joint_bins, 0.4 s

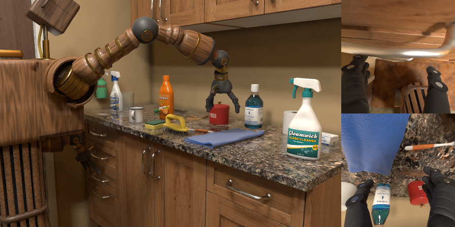R joints -38 139 70 -17 53 49, 649 -528 1027, 31 16 -94, -33 94 5, 112, tips 0 -66 146, 23 64 147, 0 64 147, -23 64 147. L joints -33 0 122 0 -60 90, 353 236 593, 48 0 -88, 0 -100 0, 126, tips 0 76 145, 23 -74 147, 0 -74 147, -23 -74 147. Torso joints 642. Camera -391 -1399 1227, 63 76 -17, 77 -64 0

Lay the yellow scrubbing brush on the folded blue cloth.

157 126 174 87 129 104 172 128 134 128 128 116 128 128 116 128 128 116 128 128 128 128 128 128 128 255 128 128 128 128 128 128 128 128 128 128 128 128 128
